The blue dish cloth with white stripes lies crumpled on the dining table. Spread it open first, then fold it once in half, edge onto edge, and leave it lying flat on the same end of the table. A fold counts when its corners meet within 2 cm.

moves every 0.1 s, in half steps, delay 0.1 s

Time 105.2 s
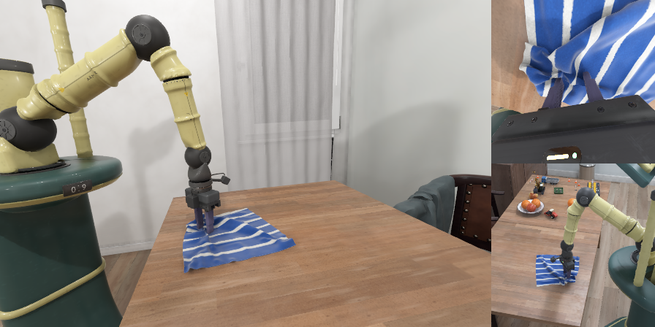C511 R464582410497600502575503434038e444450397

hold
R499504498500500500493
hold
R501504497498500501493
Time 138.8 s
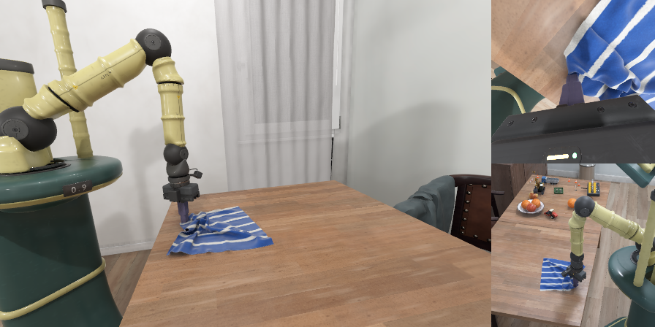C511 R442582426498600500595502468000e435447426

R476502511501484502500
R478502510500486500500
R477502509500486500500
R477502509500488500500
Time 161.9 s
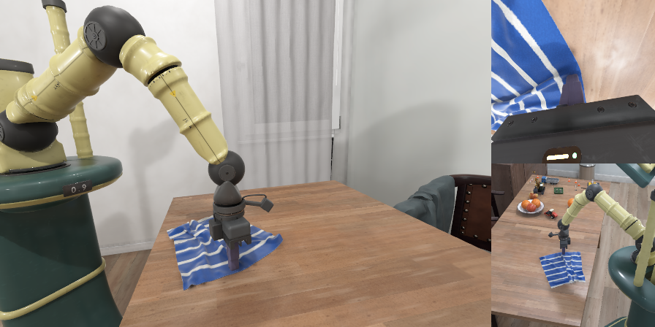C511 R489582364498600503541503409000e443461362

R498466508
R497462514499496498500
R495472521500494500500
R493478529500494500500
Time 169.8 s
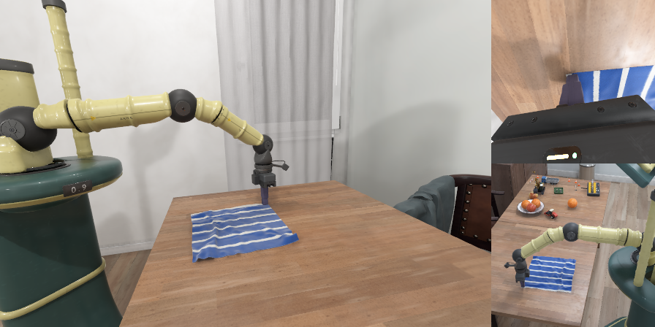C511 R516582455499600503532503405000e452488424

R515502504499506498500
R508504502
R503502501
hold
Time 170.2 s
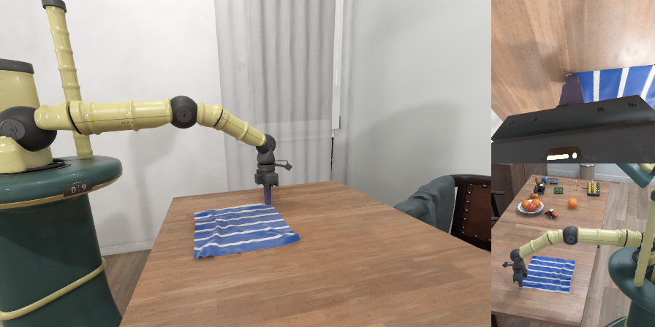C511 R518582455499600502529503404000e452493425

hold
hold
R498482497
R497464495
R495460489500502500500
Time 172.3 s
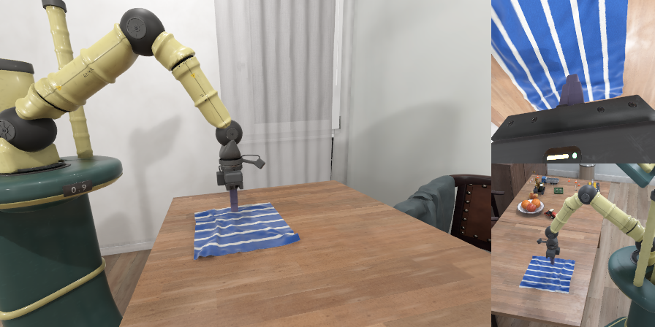C511 R487567407499600503516503401000e441447394

R456510431500502500500
R456510435498502501500
R460512440498502501500
R465514444500502500500
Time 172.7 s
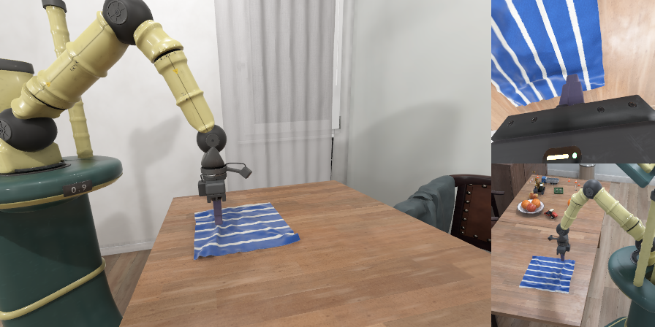C511 R477569392499600503514503401000e438443385

R467516452500502500500
R473516460500502500500
R479518469
R482526474
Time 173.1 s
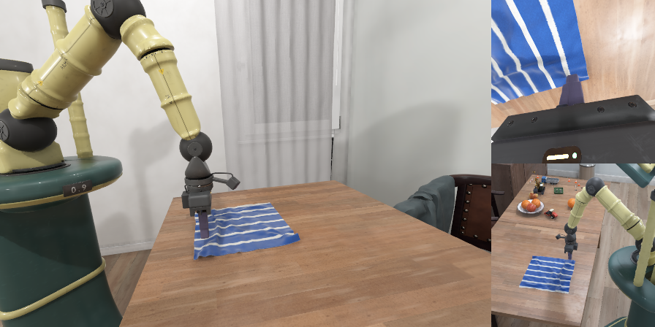C511 R470573381499600503513503401000e437444378

R487534480
R493524490
hold
hold
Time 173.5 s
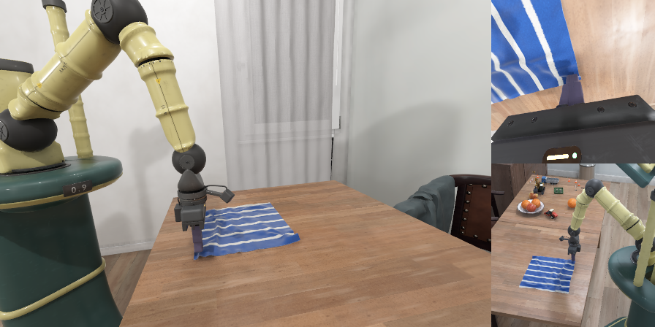C511 R467578377499600503513503401000e439447375

hold
R500500500
R500504500
R500510500
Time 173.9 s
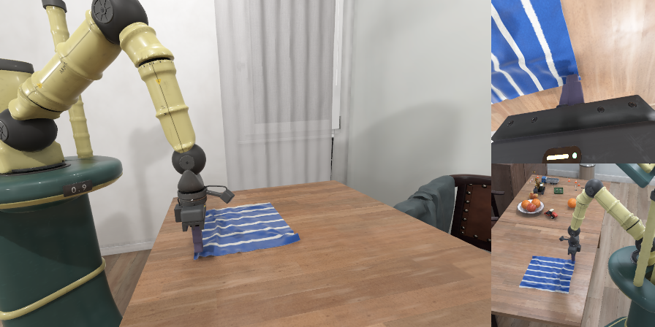C511 R467579377499600503513503401000e439447375

R500512500
R498510501
R498510501
R500510500
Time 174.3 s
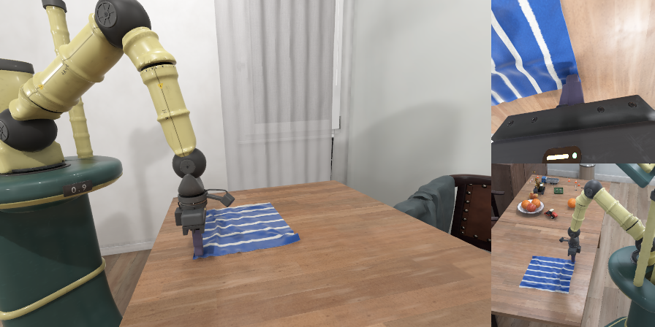C511 R466581377499600503513503401000e441449375

R502510499
R500510500
R500500500
hold
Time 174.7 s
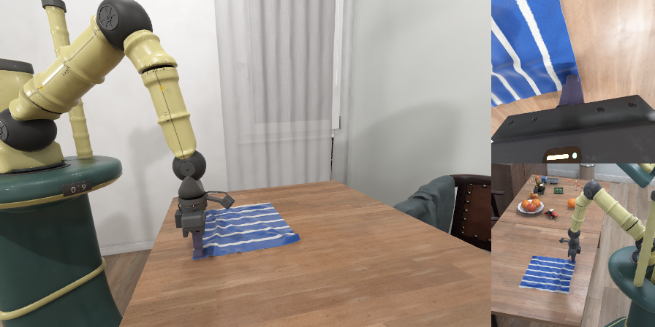C511 R466582377499600503513503401000e441451375

hold
hold
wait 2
R499500498
R497500495
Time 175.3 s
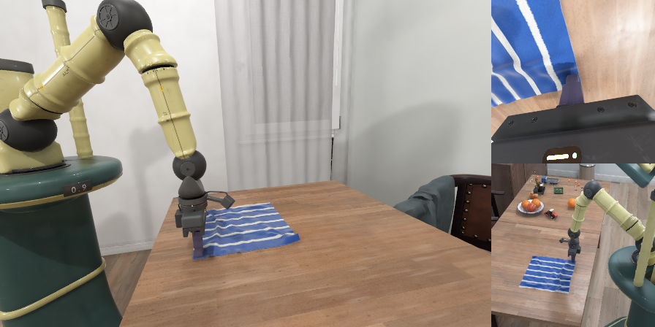C511 R467582377499600503513503401000e441450375

R493500493
R489502491
R489502491
R488500489
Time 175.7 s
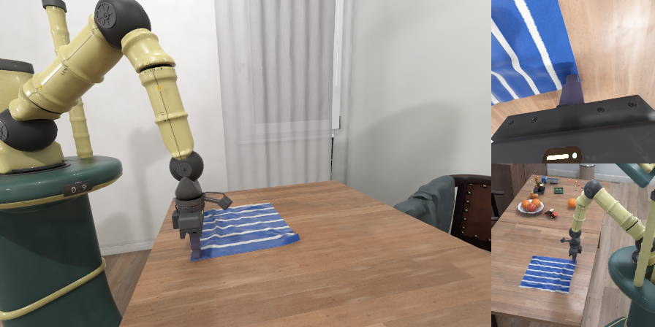C511 R465582376499600503513503401000e441450374

R488502486
R489502488
R488502489
R488502489
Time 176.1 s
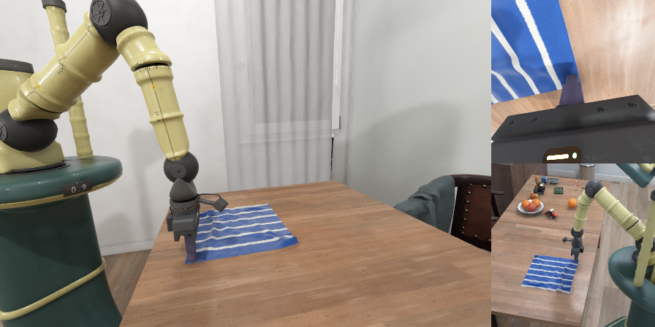C511 R463582374499600503513503401000e440450373

R489500491
R490502492
R493502493
hold
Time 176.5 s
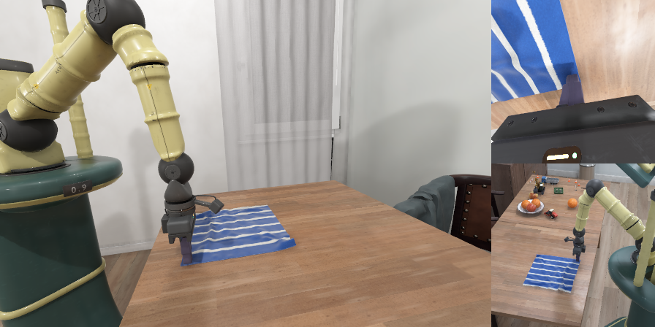C511 R460582372499600503513503401000e439449371

hold
hold
R499480503
R501460504500502500514
R501446509500502500508
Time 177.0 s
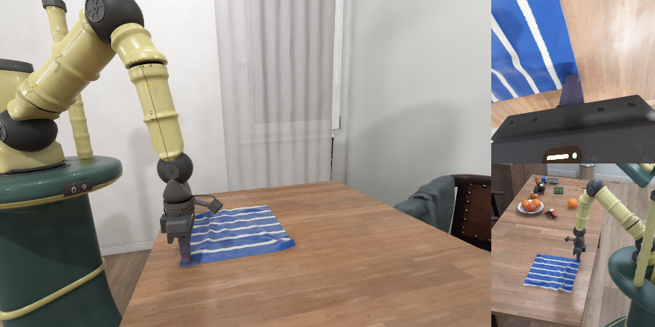C511 R460581371499600503513503401000e438448371

R501442516500504500503
R502440525498506501500
R505438535498506501515
R508436543500506500500
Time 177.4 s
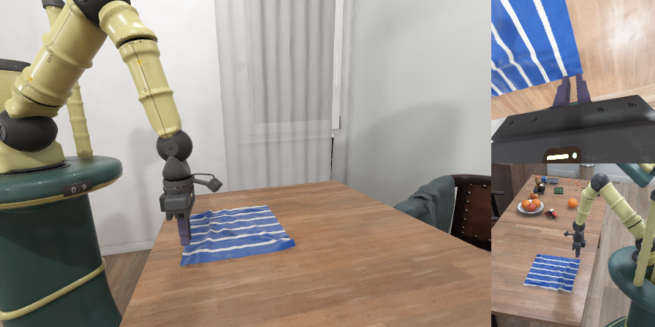C511 R461568375499600503509503400013e432438374

R510434547500506500506
R511436548500508500500
R510440551500510500505
R512442553500512500500
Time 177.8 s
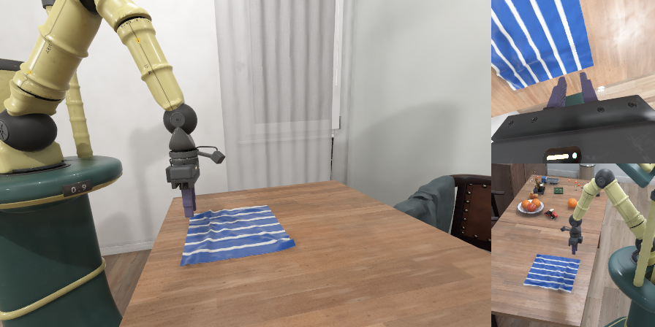C511 R463554384499600502504502400027e425428382

R513444554501514502504
R513450554501516502500
R514452553500514500503
R514456553500514500500
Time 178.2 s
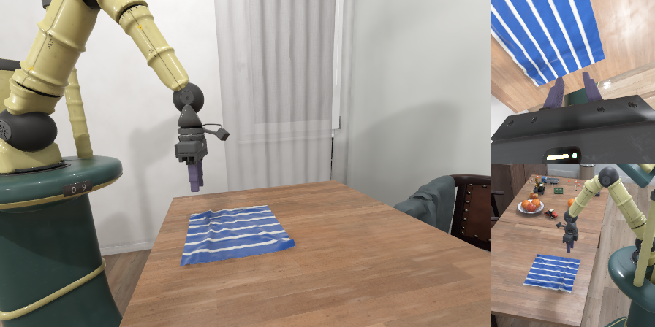C511 R466542396499600503494503400036e419422390

R513462551500512500503
R513468547500510500500
R511474541500510500500
R507484524
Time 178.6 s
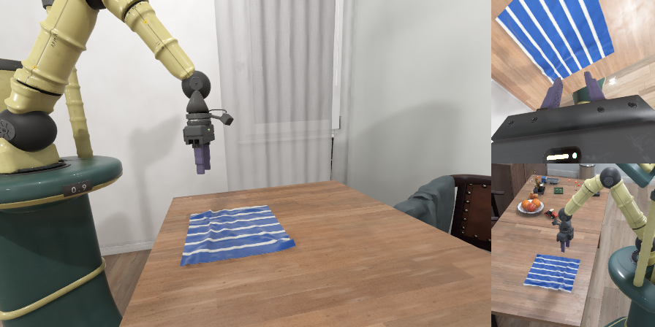C511 R469534407499600502484502401042e415419396

hold
R500500500
hold
R501502502
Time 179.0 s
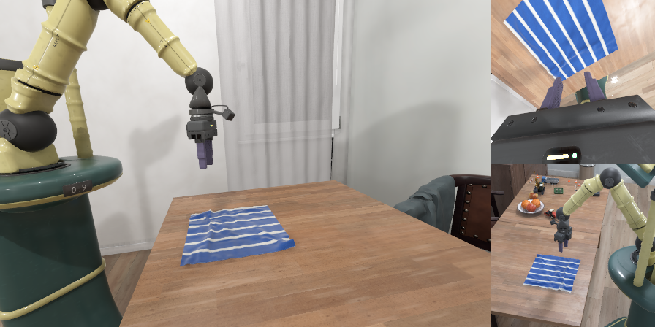C511 R470532410499600502482502402042e415419398

R512506511500504500500
R526514524500506500500
R535520530500508500500
R539522532500510500500
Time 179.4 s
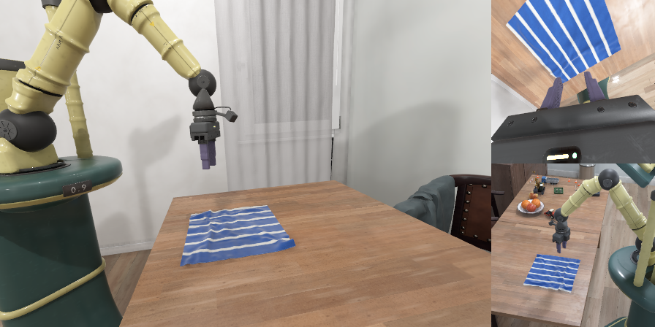C511 R473533412499600502480502402042e418421400

R541524535500510500500
R542528537500510500500
R545532537502512499500
R545534537502512499500
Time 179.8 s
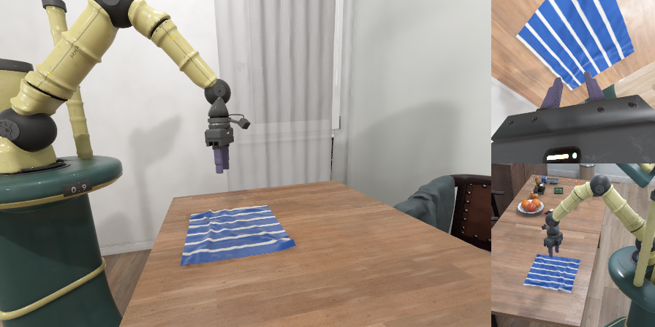C511 R483539420499600502472502404042e426429405

R545536537499512498500
R543540538499512498500
R543542538500512500500
R541542535500512500500
